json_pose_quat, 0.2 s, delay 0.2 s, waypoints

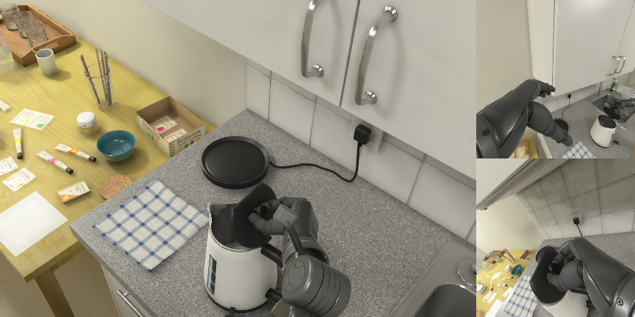R 510 -319 274, -4 87 -49, 100 5 1, 7, tips 15 30 124, 16 59 125, 6 45 63, -10 42 57, -22 42 51. L 468 212 562, 8 -73 -67, -92 20 -33, 96, tips 15 12 123, 21 -106 124, 4 -106 125, -13 -107 122, -28 -104 102. Camera 92 -672 945, 51 50 -70, 70 -71 0
{"right": {"position": [0.510, -0.319, 0.274], "rotation": [0.363, -0.595, -0.626, -0.350], "gripper": 0.007, "thumb": [0.015, 0.030, 0.124], "index": [0.016, 0.059, 0.125], "middle": [0.006, 0.045, 0.063], "ring": [-0.010, 0.042, 0.057], "little": [-0.022, 0.042, 0.051]}, "left": {"position": [0.468, 0.212, 0.562], "rotation": [0.193, 0.523, -0.751, 0.354], "gripper": 0.096, "thumb": [0.015, 0.012, 0.123], "index": [0.021, -0.106, 0.124], "middle": [0.004, -0.106, 0.125], "ring": [-0.013, -0.107, 0.122], "little": [-0.028, -0.104, 0.102]}}

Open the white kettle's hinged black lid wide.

{"right": {"position": [0.511, -0.350, 0.273], "rotation": [0.402, -0.571, -0.604, -0.385], "gripper": 0.000, "thumb": [0.016, 0.042, 0.121], "index": [0.018, 0.045, 0.120], "middle": [0.006, 0.044, 0.064], "little": [-0.022, 0.041, 0.051]}, "left": {"rotation": [0.192, 0.523, -0.751, 0.355]}}
